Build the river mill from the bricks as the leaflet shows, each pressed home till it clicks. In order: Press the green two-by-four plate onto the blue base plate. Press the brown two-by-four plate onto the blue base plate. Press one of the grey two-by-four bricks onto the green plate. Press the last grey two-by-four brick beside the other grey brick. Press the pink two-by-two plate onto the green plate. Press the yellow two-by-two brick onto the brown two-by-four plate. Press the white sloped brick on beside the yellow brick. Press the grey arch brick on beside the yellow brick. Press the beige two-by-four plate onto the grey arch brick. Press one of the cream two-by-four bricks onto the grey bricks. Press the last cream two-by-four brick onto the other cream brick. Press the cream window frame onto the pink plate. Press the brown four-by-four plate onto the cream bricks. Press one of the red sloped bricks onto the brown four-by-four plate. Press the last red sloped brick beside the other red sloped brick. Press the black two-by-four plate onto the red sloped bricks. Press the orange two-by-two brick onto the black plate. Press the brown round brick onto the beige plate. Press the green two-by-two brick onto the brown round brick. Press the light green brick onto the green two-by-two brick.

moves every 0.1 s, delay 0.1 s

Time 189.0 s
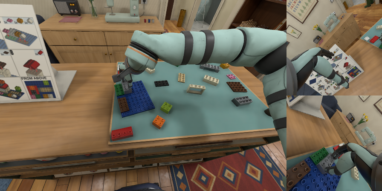C550 R487579329500600500450500586037t513514604i518564605m503564605e573528301 L418508304499600501514501401080t513510603i518411604m503410605e382513242 E491532

hold
R502506499500500500500
R502506499501500501500
R502506498502500501500
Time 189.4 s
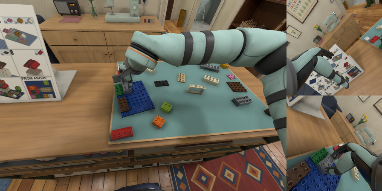C550 R487579329499600501450499586037t513514604i518564605m503564605e573528301 L418508304499600501514501401080t513510603i518411604m503410605e382513242 E491532

R502507498502500501500
hold
hold
Rt500501500
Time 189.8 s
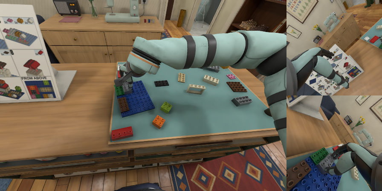C550 R487579329497600505450494586037t513514604i518564605m503564605e574529301 L418508304499600501514501401080t513510603i518411604m503410605e382513243 E491532

hold
Rm500500501
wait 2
R501503500i500499501
R501500500498500499500
R501496499497500498500
R501492499497500498500t500502500m500501501
R501489499497500499500t500501500
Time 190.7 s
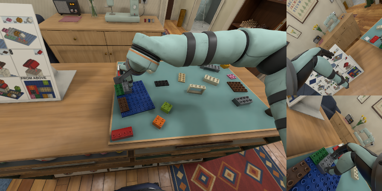C550 R487578329499600502450498586037t513514604i518563606m504564606e574528300 L418508304499600501514501401080t513510603i518411604m503410605e383513242 E491532

R501490498498500499500
R501494498i500500499m500500499
hold
hold
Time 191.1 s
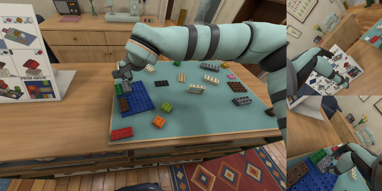C550 R487576328500600500449500586036t513515604i518563605m504564606e573526300 L418508304499600501514501401080t513510603i518411604m503410605e382513242 E491532

Ri500501500
R501498499t500497500i500504500m500503500
R504494499500501500500t500491500i500509500m500508500
R507490499500503500500t500486500i500514500m500513500
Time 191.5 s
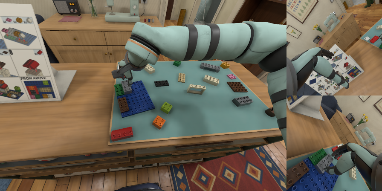C550 R487575328500600500450500586039t513514604i518565605m503565605e573526300 L418508304499600501514501401080t513510603i518411604m503410605e382513242 E491532

R513490498500506500500t500482500i500515500m500517500
R520491497500509500500t500486500i500513500
R527494496500511500500m500508500
R531497495500514500500
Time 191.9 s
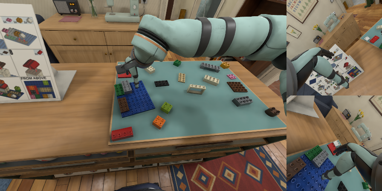C550 R494572328500600500459500591074t513496605i518582605m503582605e577523298 L418508304499600501514501401080t513510603i518411604m503410605e383513242 E491532

R534499495500515500500
R536500496500516499500
R536500496500516499500
R535500495499516499500
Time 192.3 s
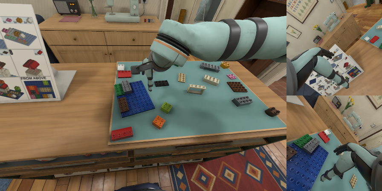C550 R508572326499600500481500598078t513494605i518584605m503584605e586521294 L418508304499600501514501401080t513510603i518411604m503410605e382513242 E491532

R536499495499516499500
R536498496500516500500
R536499496500516500500
R536499495499516499500
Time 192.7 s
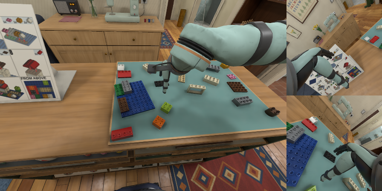C550 R524572324499600500505500600078t513494605i518584605m503584605e596519288 L418508304499600501514501401080t513510603i518411604m503410605e382513242 E491532

R536498494499516499500
R536499494500517499500
R536499496500517499500
R536499497500516499500
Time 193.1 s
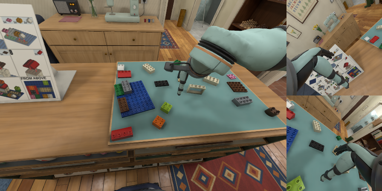C550 R539572322499600500530500595078t513494605i518584605m503584605e604519281 L418508304499600501514501401080t513510603i518411604m503410605e382513242 E491532

R536500497500516499500
R536500496500516499500
R536499496499516500500
R537499496499516500500
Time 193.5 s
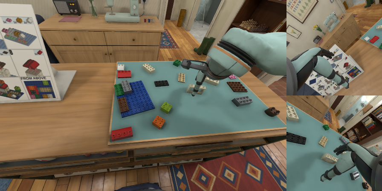C550 R555572321499600500552500586078t513494605i518584605m503584605e612520274 L418508304499600501514501401080t513510603i518411604m503410605e382513242 E491532

R537499496500516499500
R537498497500516499500
R536498497500516499500
R536498495500516499500
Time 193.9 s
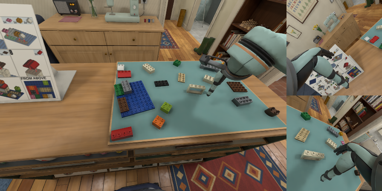C550 R569572320499600500569501573078t513494605i518584605m503584605e619522265 L418508304499600501514501401080t513510603i518411604m503410605e382513242 E491532

R536499494500516499500
R535499494500516499500
R535499495500516499500
R535499496500516500500
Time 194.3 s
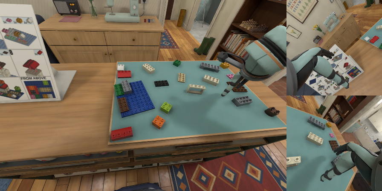C550 R586572318499600500586501551078t513494605i518584605m503584605e623525257 L418508304499600501514501401080t513510603i518411604m503410605e382513242 E491532

R534499496500516500500
R532501496500515499500
R527509496500513499500
R521517496500510499500
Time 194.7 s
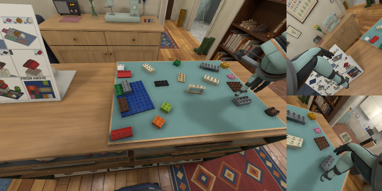C550 R601573317499600500595501530078t513494605i518584605m503584605e626527251 L418508304499600501514501401080t513510603i518411604m503410605e382513242 E491532

R513520497500505499500
R506519498500502500500
R502515498500501500500
R500510499
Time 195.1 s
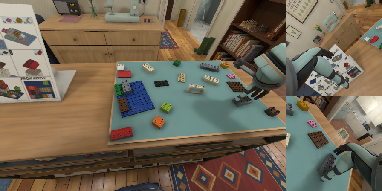C550 R606581316499600500597501523078t513494605i518584605m503584605e627528250 L418508304499600501514501401080t513510603i518411604m503410605e382513242 E491532

R499504499
R499500499
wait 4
R499498499
R498498499
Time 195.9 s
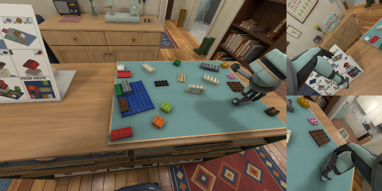C550 R606585316500600500597501523078t513494605i518584605m503584605e627528250 L418508304499600501514501401080t513510603i518411604m503410605e382513242 E491532

hold
hold
hold
Rt500506500i500494500m500495500
Rt500511500i500488500m500489500
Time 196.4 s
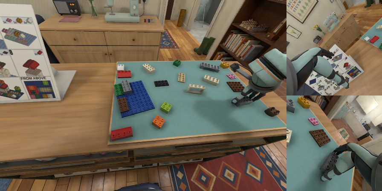C550 R605585316500600500597501523078t513494605i518584605m503584605e627528251 L418508304499600501514501401080t513510603i518411604m503410605e382513242 E491532

Rt500511500i500488500m500488500
Rt500505500i500501500m500498500
Rt500504500i500498500m500499500
Rt500509500i500495500m500498499
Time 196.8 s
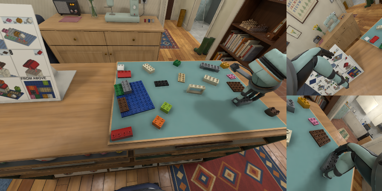C550 R605585316500600500597501523060t513503605i518576606m503576605e627528251 L418508304499600501514501401080t513510603i518411604m503410605e382513242 E491532

Rt500512500i500489500m500495500
Rt500512500m500494500
Rt501512500i500491500m500494500
Rt501511499i499491499
